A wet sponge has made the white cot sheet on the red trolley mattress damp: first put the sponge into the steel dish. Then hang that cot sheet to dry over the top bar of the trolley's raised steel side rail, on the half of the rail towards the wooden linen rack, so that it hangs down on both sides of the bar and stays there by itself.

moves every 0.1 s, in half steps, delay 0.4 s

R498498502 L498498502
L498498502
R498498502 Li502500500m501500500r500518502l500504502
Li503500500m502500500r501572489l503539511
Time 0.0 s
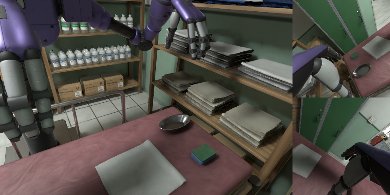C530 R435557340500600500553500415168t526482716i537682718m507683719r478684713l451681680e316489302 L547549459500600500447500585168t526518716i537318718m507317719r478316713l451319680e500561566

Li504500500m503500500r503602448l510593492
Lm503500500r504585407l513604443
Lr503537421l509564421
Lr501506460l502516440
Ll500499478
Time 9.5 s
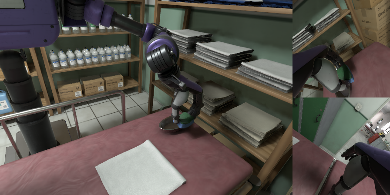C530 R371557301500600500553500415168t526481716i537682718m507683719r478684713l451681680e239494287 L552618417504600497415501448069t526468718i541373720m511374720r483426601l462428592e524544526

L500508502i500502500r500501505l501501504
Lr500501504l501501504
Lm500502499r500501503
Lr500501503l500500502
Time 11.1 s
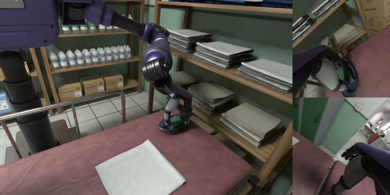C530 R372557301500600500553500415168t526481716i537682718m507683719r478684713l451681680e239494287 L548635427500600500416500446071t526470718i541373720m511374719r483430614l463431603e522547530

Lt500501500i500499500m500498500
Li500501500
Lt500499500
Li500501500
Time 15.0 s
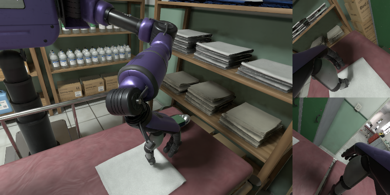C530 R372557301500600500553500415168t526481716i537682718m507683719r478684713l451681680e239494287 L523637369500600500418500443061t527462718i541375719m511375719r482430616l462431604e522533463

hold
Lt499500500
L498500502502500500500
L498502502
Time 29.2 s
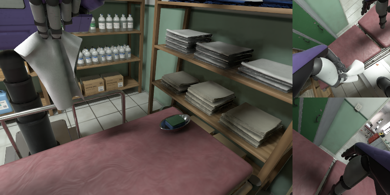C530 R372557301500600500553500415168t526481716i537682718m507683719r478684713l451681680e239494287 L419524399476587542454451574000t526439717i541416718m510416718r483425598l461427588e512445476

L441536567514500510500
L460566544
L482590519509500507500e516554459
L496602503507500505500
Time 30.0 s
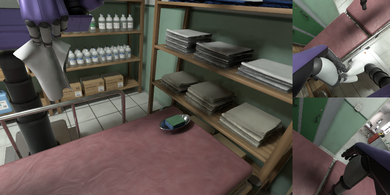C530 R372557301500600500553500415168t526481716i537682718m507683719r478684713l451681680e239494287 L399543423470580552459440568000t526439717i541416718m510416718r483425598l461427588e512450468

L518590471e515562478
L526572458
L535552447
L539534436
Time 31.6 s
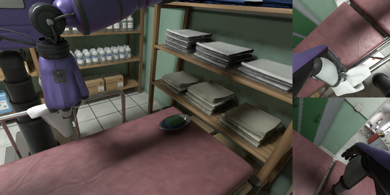C530 R372557301500600500553500415168t526481716i537682718m507683719r478684713l451681680e239494287 L419598389469578554460438567000t526439717i541416718m510416718r483425598l461427588e518485451

L493542511
L495524507
L497508505
hold
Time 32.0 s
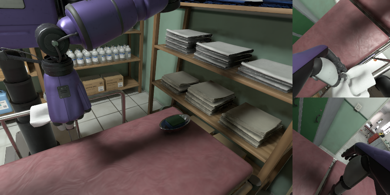C530 R372557301500600500553500415168t526481716i537682718m507683719r478684713l451681680e239494287 L419610389469579553460438567000t526439717i541416718m510416718r483425598l461427588e518490450

hold
hold
hold
hold
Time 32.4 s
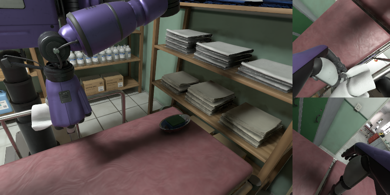C530 R371557301500600500553500415168t526481716i537682718m507683719r478684713l451681680e239494287 L419614391469579552459439568000t526439717i541416718m510416718r483425598l461427588e518493449

hold
hold
hold
Lr499499500
Lt502482495i498503498m500503497r499501502l501501503
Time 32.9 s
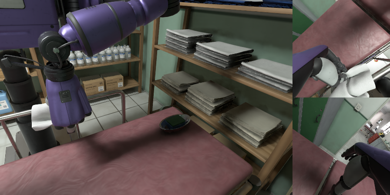C530 R372557301500600500553500415168t526481716i537682718m507683719r478684713l451681680e239494287 L419614391469580552459439568000t526439717i541416718m510416718r483425598l461427588e518493449

Lt501494498i499493500m501489500r500505506l501502506
Lt500505500i501480502m501478501r500503509l502504512
Lt499509501i501477502r500502514l501502508
Lt499510502i501483501m500485501r500501511l500501504
Li500493499m500494500l500500503
Lt500501500i500499499m500498500
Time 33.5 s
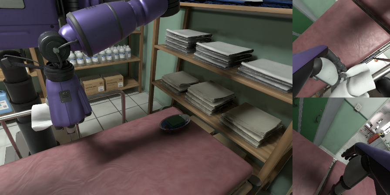C530 R372557301500600500553500415168t526481716i537682718m507683719r478684713l451681680e239494287 L419614390469580552459439568000t527436716i540411719m511409718r482429602l462429593e518493449

L500498500t500501500i500499500m500499501l501500503
L503488493t500506500i500494500m500494500l501500502
L510478484l501501502
L513470476m500496500
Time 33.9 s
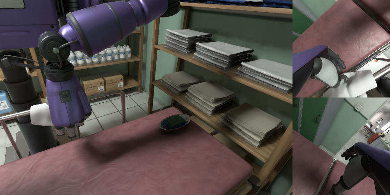C530 R372557301500600500553500415168t526481716i537682718m507683719r478684713l451681680e239494287 L419614391469580552459440568029t526446718i541391719m511390719r483430615l462431601e518493449

L514468474e495490493
L514468474e495484493
L514466474
L516462471
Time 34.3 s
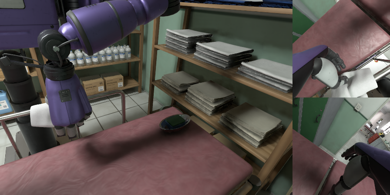C530 R372557301500600500553500415168t526481716i537682718m507683719r478684713l451681680e239494287 L420611388469580552458440568039t526451718i541386719m511385719r483430615l463432604e518492450

L521454465
L526446458
L530442453
L526446456
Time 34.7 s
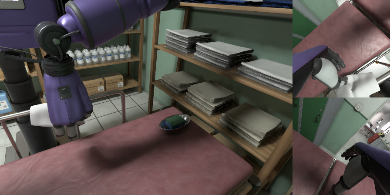C530 R371557301500600500553500415168t526481716i537682718m507683719r478684713l451681680e239495287 L424605382469580552459439568040t526451718i541385719m511385719r483430615l463432604e517487449

L518460469e489492481
L508478485e492494485
L501490496e497502490
hold
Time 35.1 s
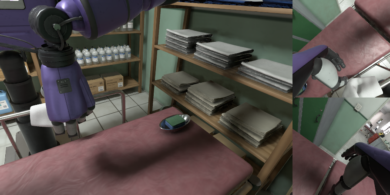C530 R372557301500600500553500415168t526481716i537682718m507683719r478684713l451681680e239494287 L430593372469580552459440568040t526451718i541385719m511385719r483430615l463432604e517483449

hold
hold
hold
hold
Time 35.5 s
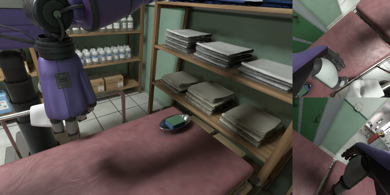C530 R371557301500600500553500415168t526481716i537682718m507683719r478684713l451681680e239494287 L432589369469579552459439568040t526451718i541385719m511385719r483430615l463432604e516481449

hold
hold
hold
hold
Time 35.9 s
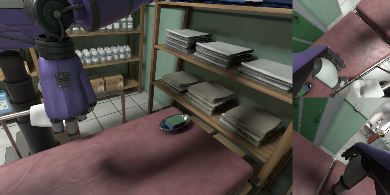C530 R371557301500600500553500415168t526481716i537682718m507683719r478684713l451681680e239494287 L432589369469580552459440568040t526451718i541385719m511385719r483430615l463432604e516480449

hold
hold
hold
hold
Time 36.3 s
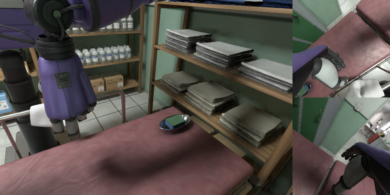C530 R372557301500600500553500415168t526481716i537682718m507683719r478684713l451681680e239494287 L432589369469580552459440568040t526451718i541385719m511385719r483430615l463432604e516480449

hold
hold
hold
hold
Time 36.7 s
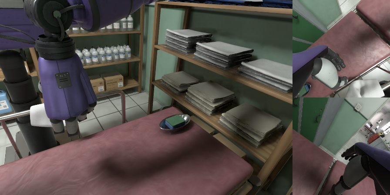C530 R372557301500600500553500415168t526481716i537682718m507683719r478684713l451681680e239494287 L432589369469580552459440568040t526451718i541385719m511385719r483430615l463432604e516480449

done
